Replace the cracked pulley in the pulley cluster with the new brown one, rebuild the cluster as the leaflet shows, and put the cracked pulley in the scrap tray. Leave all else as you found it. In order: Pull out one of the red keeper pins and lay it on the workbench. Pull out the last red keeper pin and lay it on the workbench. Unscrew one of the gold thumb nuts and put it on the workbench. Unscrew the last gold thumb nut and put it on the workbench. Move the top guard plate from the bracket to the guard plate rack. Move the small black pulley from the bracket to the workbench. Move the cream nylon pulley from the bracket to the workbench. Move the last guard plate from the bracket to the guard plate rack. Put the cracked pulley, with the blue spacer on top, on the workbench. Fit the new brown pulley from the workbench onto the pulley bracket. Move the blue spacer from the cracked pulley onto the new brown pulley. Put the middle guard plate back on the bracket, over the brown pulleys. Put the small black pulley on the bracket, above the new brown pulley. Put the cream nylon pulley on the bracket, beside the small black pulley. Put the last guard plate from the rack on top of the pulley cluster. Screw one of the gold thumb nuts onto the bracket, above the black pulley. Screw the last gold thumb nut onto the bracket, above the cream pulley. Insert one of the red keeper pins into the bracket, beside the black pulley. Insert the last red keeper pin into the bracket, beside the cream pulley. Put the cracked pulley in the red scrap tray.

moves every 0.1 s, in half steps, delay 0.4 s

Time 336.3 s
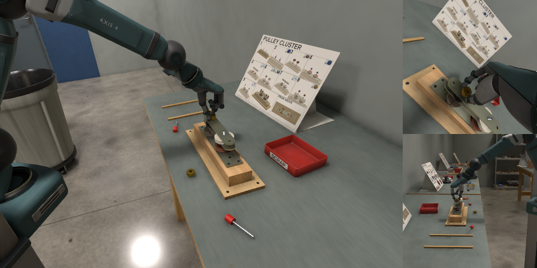C531 R501592437500600500590500543003t501533624i529559626m507544570e407497389

Rt513495499i487503499
Rt509501499i493498499
Rt504509498i498491498
Rt502513498i501487498
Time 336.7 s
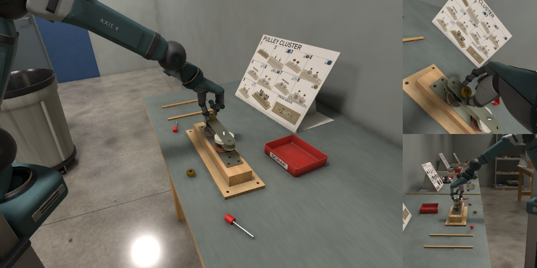C531 R501592437500600500590500543012t504528624i525566626m507544570e407497389

Rt498512498i501488498
Ri502489498
Rt497511498i503489497
R500500500i504488497
